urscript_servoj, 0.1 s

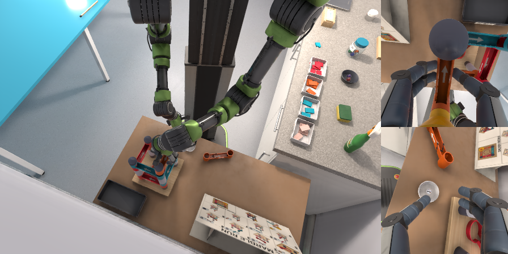R joints -5 -41 107 25 -74 -17, 224 -107 907, 52 46 -72, 83 -7 56, 49, tips 0 -34 146, 12 32 147, -12 32 146. L joints -46 17 95 31 -90 120, 405 -187 1101, 9 2 -100, -35 -94 -5, 21, tips 0 20 144, 12 -18 146, -12 -18 146. Torso joints 843. Base. Camera 736 -95 2065, -45 1 -89, -3 100 3
servoj([-0.0845, -0.7086, 1.8748, 0.4373, -1.2969, -0.2964]) # right
rq_move(156) # right
set_thumb([0.000, -0.034, 0.146]) # right
set_index([0.012, 0.032, 0.147]) # right
set_middle([-0.012, 0.032, 0.146]) # right
servoj([-0.8074, 0.2939, 1.6508, 0.5473, -1.5675, 2.0979]) # left
rq_move(213) # left
set_thumb([0.000, 0.020, 0.144]) # left
set_index([0.012, -0.018, 0.146]) # left
set_middle([-0.012, -0.018, 0.146]) # left
set_torso([0.843])
set_base([0.000, 0.000, 0.0000])

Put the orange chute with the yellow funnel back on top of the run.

rq_move(157) # right
set_thumb([0.000, -0.033, 0.145]) # right
servoj([-0.8071, 0.2882, 1.6481, 0.5434, -1.5574, 2.0899]) # left
rq_move(243) # left
set_thumb([0.000, 0.004, 0.138]) # left
set_index([0.012, -0.004, 0.141]) # left
set_middle([-0.012, -0.005, 0.141]) # left
